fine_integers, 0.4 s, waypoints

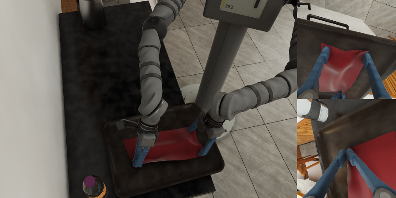R 844 -205 930, 51 -5 -86, -77 -47 -44, 2. L 679 -15 925, 13 -16 -98, 78 62 0, 93. Camera 1115 -63 1865, -50 -18 -85, -34 94 0
84419,-20493,92981,-24039,14747,-7065,177,67912,-1495,92519,12852,26601,-1322,9284

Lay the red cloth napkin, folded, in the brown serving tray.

84441,-20500,92883,-24035,14744,-7066,0,67834,-1668,91907,12865,26649,-1385,9996
